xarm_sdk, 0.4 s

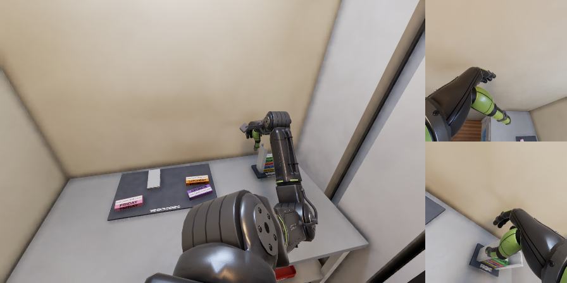R -8 -776 1007, 3 -21 -98, 37 -90 20, 59, tips 15 10 124, 23 83 126, 6 83 125, -10 41 64, -21 39 59. L 432 44 1546, 43 -68 -59, -80 -59 10, 96, tips 15 12 123, 21 -106 124, 4 -106 125, -13 -107 122, -28 -104 102. Base. Head -79 33. Camera 37 -90 1448, 16 -82 -55, -98 -19 0
right.set_servo_cartesian([-7.5, -775.6, 1007.1, 168.2, 3.0, 21.9])
right.set_gripper_position(518)
right.move_thumb(15.0, 9.8, 124.3)
right.move_index(23.5, 83.2, 125.7)
right.move_middle(6.2, 83.4, 125.3)
right.move_ring(-10.1, 41.2, 64.5)
right.move_little(-21.3, 39.4, 59.0)
left.set_servo_cartesian([432.1, 44.3, 1546.2, 170.7, -53.3, -46.2])
left.set_gripper_position(850)
left.move_thumb(15.0, 12.0, 123.1)
left.move_index(21.1, -105.7, 124.2)
left.move_middle(4.0, -106.2, 125.3)
left.move_ring(-12.6, -106.9, 121.5)
left.move_little(-28.1, -104.4, 102.2)
base.move(0.0, 0.0, 0.0)
head.move(-79.0, 33.4)

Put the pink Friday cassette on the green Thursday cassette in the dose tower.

right.set_servo_cartesian([80.1, -726.5, 991.6, 161.7, 3.5, 22.8])
right.set_gripper_position(519)
right.move_thumb(15.0, 9.0, 124.3)
right.move_index(23.5, 83.1, 125.7)
right.move_ring(-10.1, 40.2, 65.7)
right.move_little(-21.6, 39.6, 58.3)
left.set_servo_cartesian([432.4, 44.1, 1546.2, 170.6, -53.3, -46.1])
base.move(-0.1, 0.1, 0.0)
head.move(-78.9, 33.4)
